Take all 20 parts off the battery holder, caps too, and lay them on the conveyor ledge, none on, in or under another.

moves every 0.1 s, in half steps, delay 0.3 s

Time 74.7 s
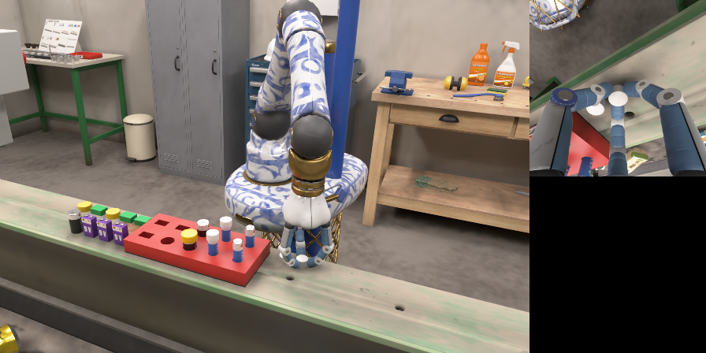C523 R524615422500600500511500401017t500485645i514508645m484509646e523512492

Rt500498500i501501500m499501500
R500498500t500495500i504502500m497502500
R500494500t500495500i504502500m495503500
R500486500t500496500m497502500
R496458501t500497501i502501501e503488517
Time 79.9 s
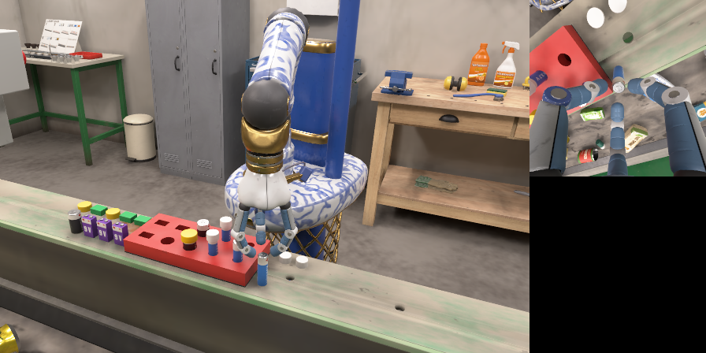C523 R503596407500600500511500401029t500477646i520511647m480511647e515515486

R476524518
hold
hold
hold
hold
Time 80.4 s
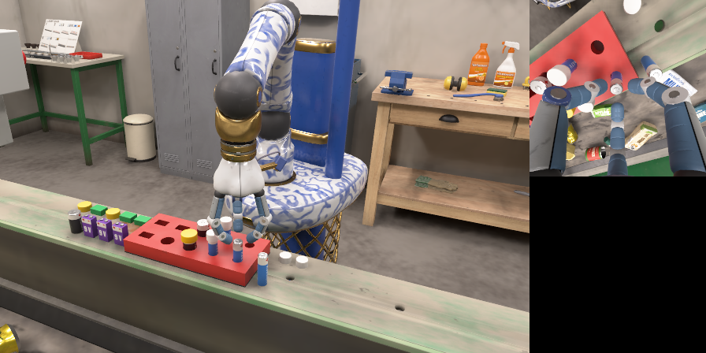C523 R493596415500600500511500401030t500477646i520511647m480511647e511511491

R500514500t500502500i497499500m503499500
R498528500t500508500i493496500m508496500
R498526500i494497500m506497500
R500512500t500504499i494497498m506497498
R500504500t500501500i498499500m502499500
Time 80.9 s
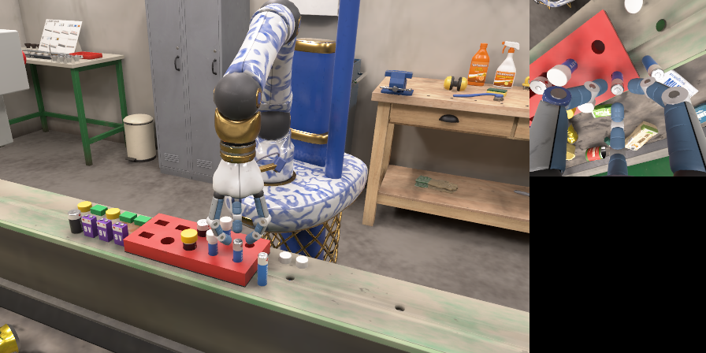C523 R493597415500600500511500401029t500478646i519511647m480511647e512512490

Rt500501500i499499500m501499500
R500494500t500505498i494496497m506496497
R502480500t500509496i489493494m511493494
R502452498t500511495i487492492m513492492
R507426495m513493493
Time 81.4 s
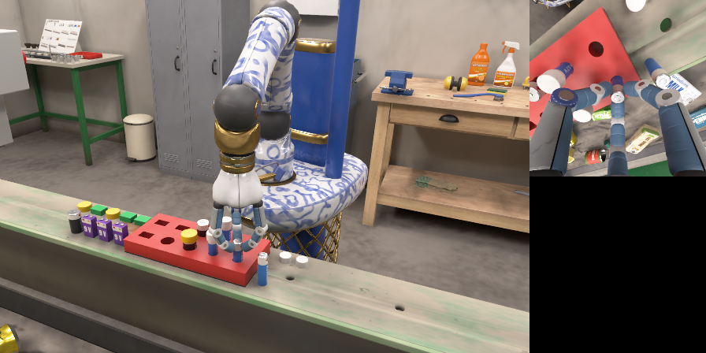C523 R492601415500600500511500401016t500484647i514508647m486508647e511512489

R528414483i488493493
R553418468
R574450455m512493493
R581490452
R562544465e529530465
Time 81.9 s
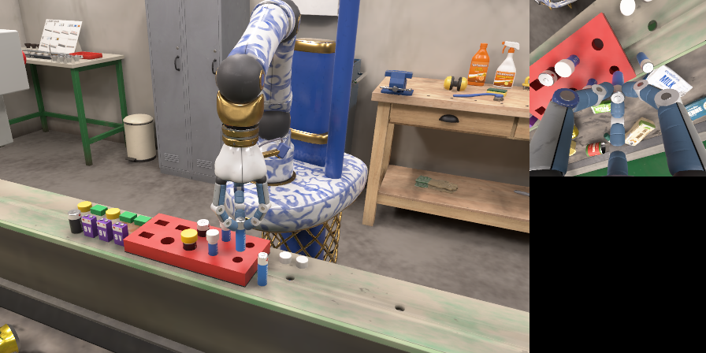C523 R495587413500600499511499401012t500486646i513507646m487507646e512511491

R532586482e523522476
R511598496
R502588500
R500558502
R498530502
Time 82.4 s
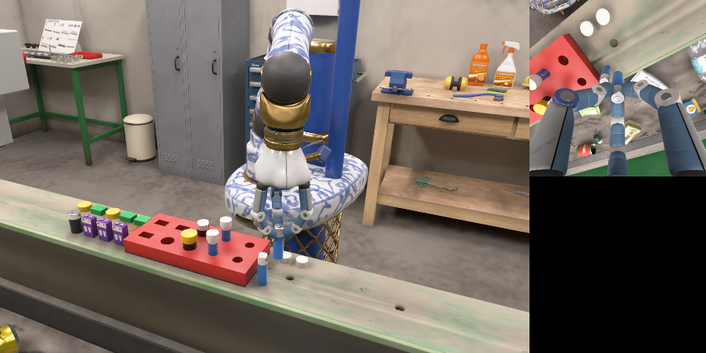C523 R511589404500600500511500401012t500486646i513507646m487507646e518517484

R498510500
R500504500
hold
hold
R500500500t500507496i491495495m509495495
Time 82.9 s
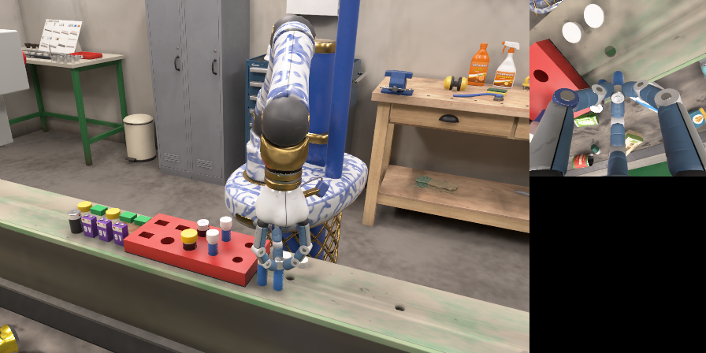C523 R511603404500600500511500401012t500486646i513507646m487507646e519519481

R500498500t500502499i497498499m503498499
R500500500t500499500i501500500m499500500
Rt500499500i501501500m499501500
Rt500498500i501501500m499501500
R500498500t500498500i502501500m498501500
R500494500t500494500i505503500m495503500
R498486502t500492500i507504500m493504500
R495458505t500493500i506504500m494504500
R488432512
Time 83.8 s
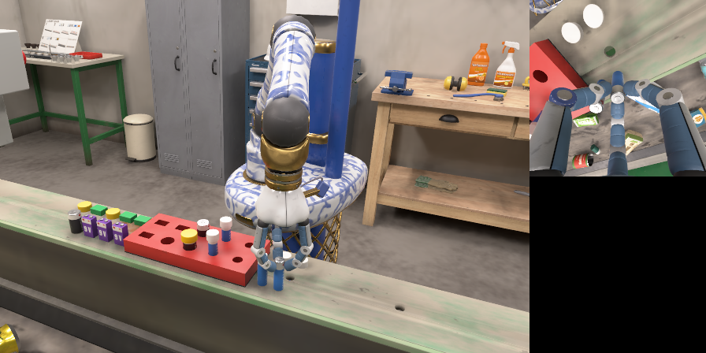C523 R511603404500600500511500401018t500483646i515508646m485508646e519519481

R469432535
R448450557
R437470571
R432486577
R432502578
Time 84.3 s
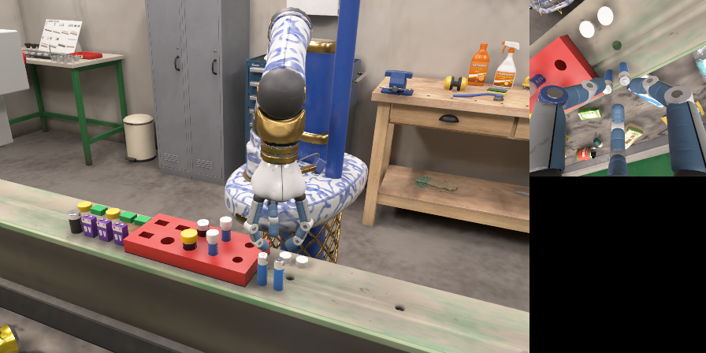C523 R509593406500600499511499401034t500475646i522512646m478513646e517515487

R435514575
R448532559
R464542540
R482530521
hold
